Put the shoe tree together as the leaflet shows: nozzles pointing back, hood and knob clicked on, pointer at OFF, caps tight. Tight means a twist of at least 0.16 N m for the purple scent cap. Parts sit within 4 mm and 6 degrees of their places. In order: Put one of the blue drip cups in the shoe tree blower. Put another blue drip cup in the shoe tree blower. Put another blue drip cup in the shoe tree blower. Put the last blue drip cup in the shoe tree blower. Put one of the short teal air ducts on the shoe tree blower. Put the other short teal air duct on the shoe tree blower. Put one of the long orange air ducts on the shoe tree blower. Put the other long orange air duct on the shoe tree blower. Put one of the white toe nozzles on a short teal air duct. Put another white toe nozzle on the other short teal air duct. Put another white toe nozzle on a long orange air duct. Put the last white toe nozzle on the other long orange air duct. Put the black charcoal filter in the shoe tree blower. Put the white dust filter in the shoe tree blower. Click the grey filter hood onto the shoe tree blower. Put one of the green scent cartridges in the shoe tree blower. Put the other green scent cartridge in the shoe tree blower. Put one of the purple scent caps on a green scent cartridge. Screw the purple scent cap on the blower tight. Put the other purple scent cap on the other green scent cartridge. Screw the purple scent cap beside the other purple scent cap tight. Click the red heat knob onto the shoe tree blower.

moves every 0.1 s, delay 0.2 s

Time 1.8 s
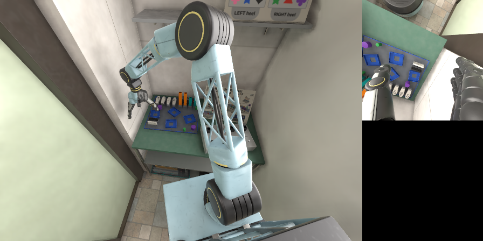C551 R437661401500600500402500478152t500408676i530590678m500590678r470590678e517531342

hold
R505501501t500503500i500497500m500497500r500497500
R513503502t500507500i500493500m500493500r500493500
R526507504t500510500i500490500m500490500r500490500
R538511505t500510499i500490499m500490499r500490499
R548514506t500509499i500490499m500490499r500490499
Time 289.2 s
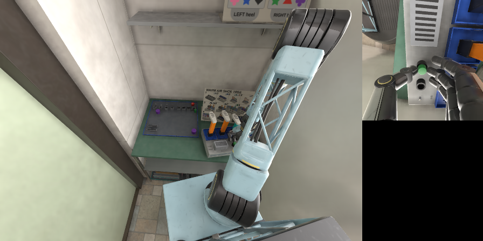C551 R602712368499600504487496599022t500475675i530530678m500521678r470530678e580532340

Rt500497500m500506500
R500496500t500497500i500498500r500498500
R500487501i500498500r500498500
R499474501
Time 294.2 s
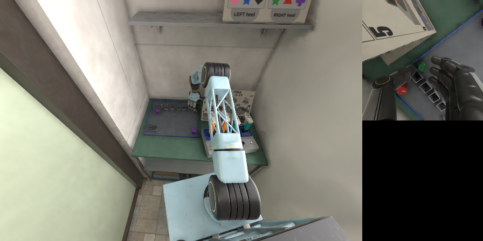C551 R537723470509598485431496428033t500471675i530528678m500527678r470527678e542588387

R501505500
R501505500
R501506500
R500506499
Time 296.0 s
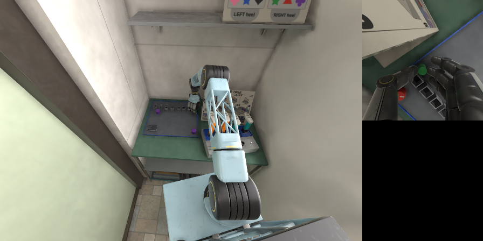C551 R537728470509598485431496428018t500478677i530528678m500519679r470527678e542591388

Rt500508498m500489497
hold
hold
R500489500
R501476499
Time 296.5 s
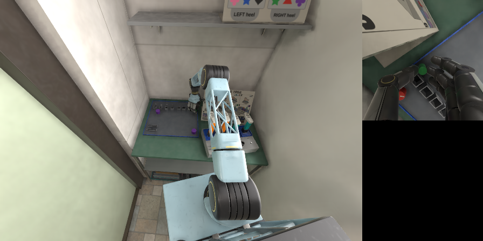C551 R537728470509598485431496428017t500479677i530528678m500519680r470527678e542591388

R501457500
R502446500
R501437502e499464485
R502435501
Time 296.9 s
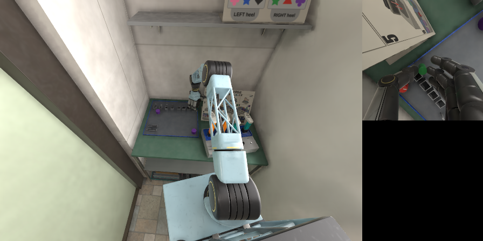C551 R537713470509599486431496427017t500479677i530528678m500519680r470527678e543581384

R502431498499502500500
R505431493499504500500
R513435482499505500500
R520444472499506500500
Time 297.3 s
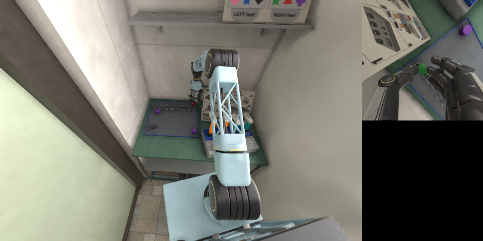C551 R538690469509599486430496429017t500479677i530528678m500519680r470527678e543569379

R528455461499507500500
R533464455499507500500
R536471451499507500500
R539474451499507500500
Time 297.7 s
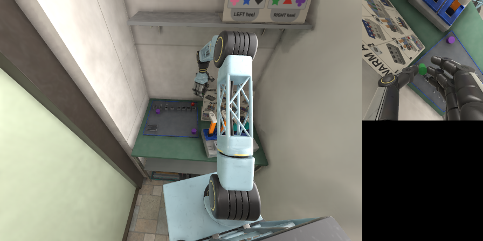C551 R548667455508599485424496435017t500479677i530528678m500519680r470527678e549546362

R542477448499508500500e513464460
R544480446499508500500e512466459
R545486444499507500500e512471461
R545491445498507500500
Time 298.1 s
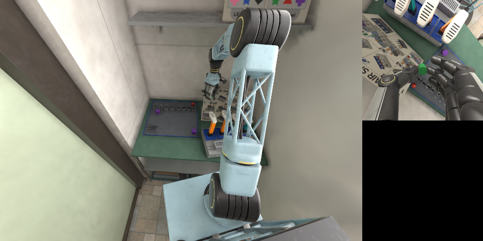C551 R565658434506599485417496444017t500479677i530528678m500519680r470527678e555530345

R546497446498507500500
R546501447499507500500
R545505448499507500500
R545507451499507500500
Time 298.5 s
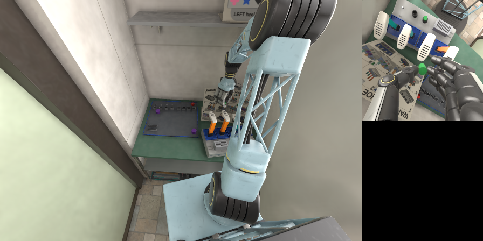C551 R583656412504599483413495452017t500479677i530528678m500519680r470527678e560521331

R544510451499507500500
R543513450499507500500
R543517449499507500500
R542524451500507500500
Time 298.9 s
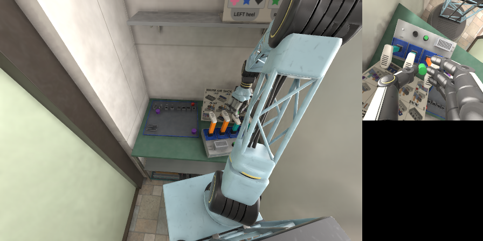C551 R600660392502598483408495461017t500479677i530528678m500519680r470527678e565517322

R537538459500506499500
R529551468500505499500
R518561481499503499500
R509564490499502500500
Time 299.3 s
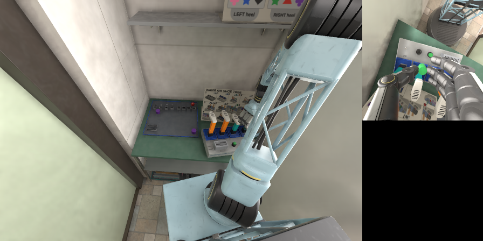C551 R615674375500598483405495469017t500479677i530528678m500519680r470527678e573519323

R503561496e519530539
R500555497e515528535
R498542498501500499500
R498529498
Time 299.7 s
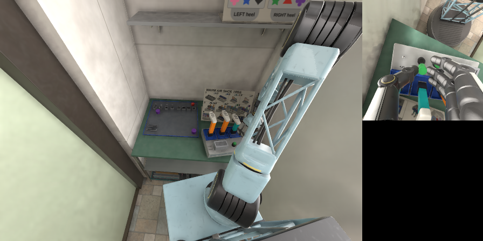C551 R618699371500598481405494471017t500479677i530528678m500519680r470527678e582531337

R499514499
hold
hold
hold
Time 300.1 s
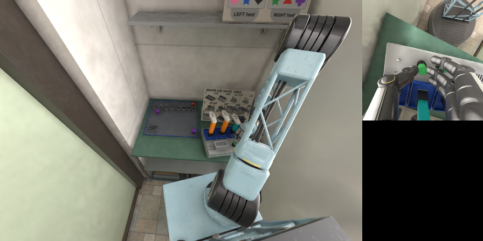C551 R617706371500598482405495471017t500479677i530528678m500519680r470527678e585535342

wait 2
R500501500
R501502499
R501503499
R501505499
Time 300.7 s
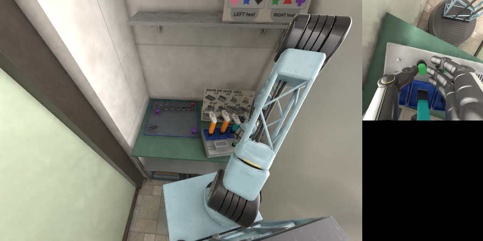C551 R617707371500598482405495471017t500479677i530528678m500519680r470527678e585535342

R500506500
R500506500
R500506500
R500506500
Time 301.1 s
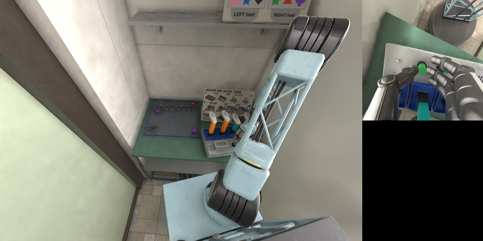C551 R618709371500598482405495471017t500479677i530528678m500519680r470527678e586537343

R500507500
R500506500
R500506500
R500506500
